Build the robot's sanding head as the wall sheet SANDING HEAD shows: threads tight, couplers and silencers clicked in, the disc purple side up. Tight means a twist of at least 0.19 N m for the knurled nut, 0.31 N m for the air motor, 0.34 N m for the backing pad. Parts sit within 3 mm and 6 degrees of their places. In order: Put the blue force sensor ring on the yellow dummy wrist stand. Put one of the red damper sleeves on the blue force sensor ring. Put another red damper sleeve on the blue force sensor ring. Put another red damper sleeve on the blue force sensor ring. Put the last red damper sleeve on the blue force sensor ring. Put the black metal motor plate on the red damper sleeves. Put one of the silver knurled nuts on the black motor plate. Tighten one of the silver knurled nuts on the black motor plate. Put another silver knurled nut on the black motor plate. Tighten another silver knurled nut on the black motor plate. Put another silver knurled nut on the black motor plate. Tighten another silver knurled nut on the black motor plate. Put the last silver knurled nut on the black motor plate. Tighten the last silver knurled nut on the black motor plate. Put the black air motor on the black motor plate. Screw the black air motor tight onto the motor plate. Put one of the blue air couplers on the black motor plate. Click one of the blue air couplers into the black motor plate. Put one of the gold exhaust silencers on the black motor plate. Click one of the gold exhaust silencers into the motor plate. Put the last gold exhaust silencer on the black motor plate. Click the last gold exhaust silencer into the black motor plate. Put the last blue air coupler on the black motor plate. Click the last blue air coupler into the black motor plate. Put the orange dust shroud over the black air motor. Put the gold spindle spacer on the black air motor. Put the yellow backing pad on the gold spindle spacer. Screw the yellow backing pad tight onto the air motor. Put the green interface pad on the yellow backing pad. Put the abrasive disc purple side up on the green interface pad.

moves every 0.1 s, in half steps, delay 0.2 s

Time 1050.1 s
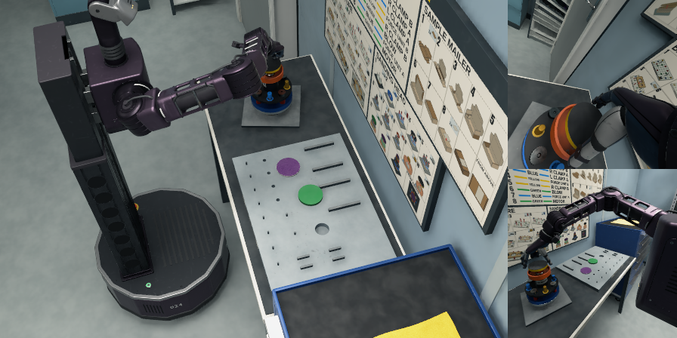C552 R492845630500600500542500591081t512489603i520589604m506590605r492534555l482533550e475780545

hold
Rt500505502i500493501m500495500
hold
Ri500494500m500496500
Rt500506500i500495500m500495500
Ri500495500
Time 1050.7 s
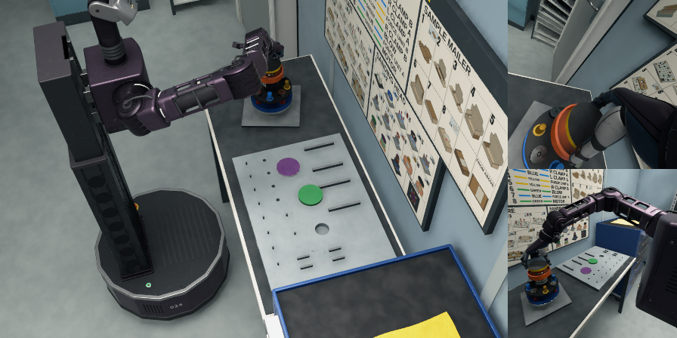C552 R492845630500600500542500591076t513494605i520581605m506585605r492534555l482533550e475780545

Rt500499500i501500500m500495500
Ri500501500m500495500
R498498500t500508501i500496501m500498500
Rt500523501i499489501m500492500r500500498l500500498
Rt501534499i499483501m500485499l501500498
Rt501536497i499480500m499482498r500500497
